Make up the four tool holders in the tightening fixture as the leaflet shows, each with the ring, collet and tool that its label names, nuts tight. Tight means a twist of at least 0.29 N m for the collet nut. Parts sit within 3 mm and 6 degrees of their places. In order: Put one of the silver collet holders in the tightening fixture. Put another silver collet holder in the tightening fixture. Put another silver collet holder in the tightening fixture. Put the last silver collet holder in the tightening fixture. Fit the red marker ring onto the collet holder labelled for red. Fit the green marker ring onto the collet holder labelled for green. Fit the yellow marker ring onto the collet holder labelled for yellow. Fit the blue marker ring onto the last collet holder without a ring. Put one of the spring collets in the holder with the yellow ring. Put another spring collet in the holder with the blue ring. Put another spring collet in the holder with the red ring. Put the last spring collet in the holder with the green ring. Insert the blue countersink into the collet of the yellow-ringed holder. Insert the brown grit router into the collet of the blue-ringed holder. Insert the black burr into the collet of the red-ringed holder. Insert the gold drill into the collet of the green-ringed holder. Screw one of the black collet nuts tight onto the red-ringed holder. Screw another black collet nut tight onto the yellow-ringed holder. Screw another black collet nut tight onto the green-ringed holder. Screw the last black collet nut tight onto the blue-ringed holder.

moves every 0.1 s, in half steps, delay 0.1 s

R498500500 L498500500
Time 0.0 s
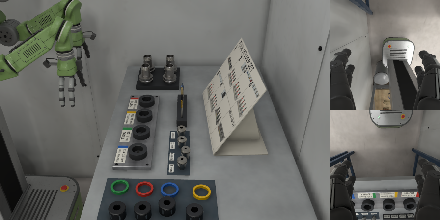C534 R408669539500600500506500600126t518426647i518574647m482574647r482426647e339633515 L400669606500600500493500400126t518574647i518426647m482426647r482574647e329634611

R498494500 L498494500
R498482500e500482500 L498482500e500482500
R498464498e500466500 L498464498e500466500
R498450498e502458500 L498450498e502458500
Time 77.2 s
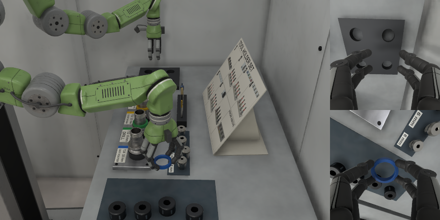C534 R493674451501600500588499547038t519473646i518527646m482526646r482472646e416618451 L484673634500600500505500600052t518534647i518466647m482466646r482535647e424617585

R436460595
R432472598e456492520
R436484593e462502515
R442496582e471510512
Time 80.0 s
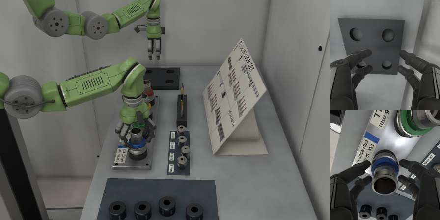C534 R472680483500600500588500547054t518465646i518535646m482535646r482464647e398622457 L484673634500600500505500600052t518534647i518466647m482466646r482535647e424618585

R498430498
R502432500t500505501i500494501m500494501r500506500
R508446503t500511501i500489501m500489501r500511500
R529468508498498500500t500512500i500488500m500488500r500512500
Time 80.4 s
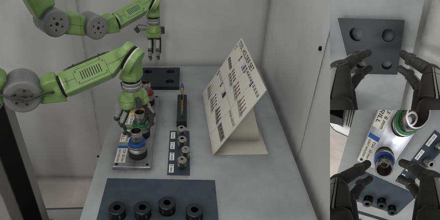C534 R472669483501600500588499547049t518468647i518533647m482533647r482467647e399618457 L483673634500600500505500600052t518534647i518466647m482466646r482535647e424618585

R559484516500496500500t500503499i500495499m500495499r500506499
R584500527500494500500t500508498i500488497m500488497r500513497
R603510533500492500500t500502500i500498500m500498500r500502500
R608526536500492500500t500507499i500492498m500492498r500508498
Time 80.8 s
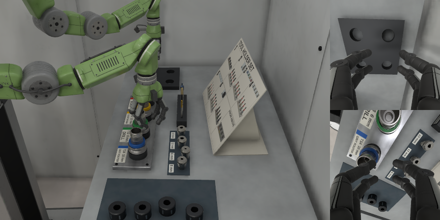C534 R486667488500600500587501550027t518478646i518521645m482521645r482480645e411614461 L483673634500600500505500600052t518534647i518466647m482466646r482535647e424618585

R605540534502492498500t500498501i500503501m500503501r500496501
R587558529501494496500m500503501r500497501
R561574520501496496500t500497501
R534574510
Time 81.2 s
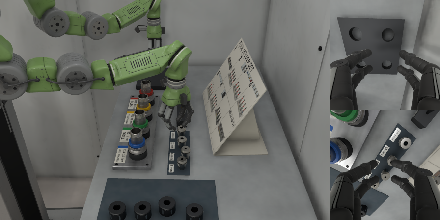C534 R506677495498600499584502554027t518478646i518521646m482521646r482479646e432612469 L484673634500600500505500600052t518534647i518466647m482466646r482535647e424619585

R514560502501498494500
R504538499
hold
hold
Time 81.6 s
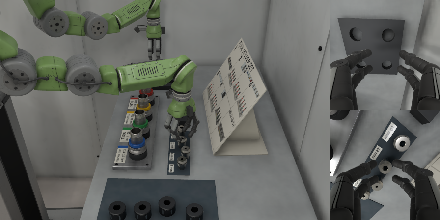C534 R510688496500600500584501555029t518478647i518522646m482522646r482478647e438614471 L484673634500600500505500600052t518534647i518466647m482466646r482535647e424619585

R498502498
R498512498
R499522496
R499528496
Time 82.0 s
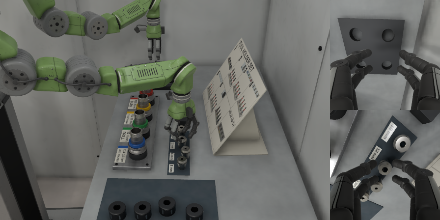C534 R510689496500600500584500555029t518478647i518522646m482522646r482478647e437615471 L484673634500600500505500600052t518534647i518466647m482466646r482535647e424619585

R499526496t500503500i500498500m500498500r500503500
R497516496t500508500i500492500m500492500r500508500
R496508497t500511500i500489500m500488500r500511500
Rt500503499i500496499m500496499r500504499
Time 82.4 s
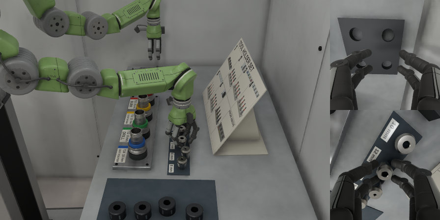C534 R510694495500600500584500555020t518483647i518518646m482518647r482482647e438616471 L484673634500600500505500600052t518534647i518466647m482466646r482535647e424619585

R498498498t500506498i500492497m500491497r500509497
Rt500503500i500497500m500497500r500503500
Rt500502500i500498500m500498500r500502500
Rt500502499i500497499m500497499r500503499
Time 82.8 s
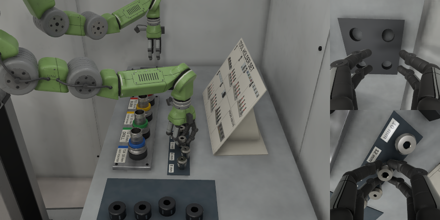C534 R510694495501600500584500555008t518488646i518512646m482512646r482489646e438616471 L484673634500600500505500600052t518534647i518466647m482466646r482535647e424619585

Rt500504498i500495498m500495498r500505498
Rt500504499
R498498498m500496499
hold
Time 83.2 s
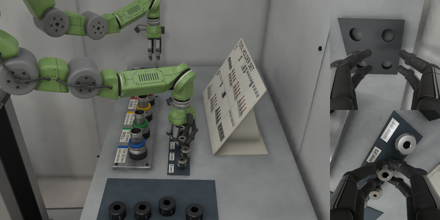C534 R510694495501600500584500555007t518489646i518511645m482510645r482490645e438616471 L484673634500600500505500600052t518534647i518466647m482466646r482535647e424619585

Rm500496499
R498496498i500495499r500504499
R496480499
R496460501m500495498r500505498
R491436507t500504498i500495498
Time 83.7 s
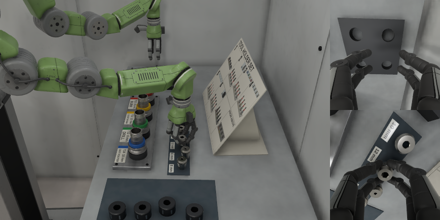C534 R510692496501600500584500555006t519489646i518511646m482510646r482490646e438616471 L484673634500600500505500600052t518534647i518466647m482466646r482535647e424619585

R484418514500500502500i500494498m500494498r500506498
R471410526
R461412542r500506498
R447424557
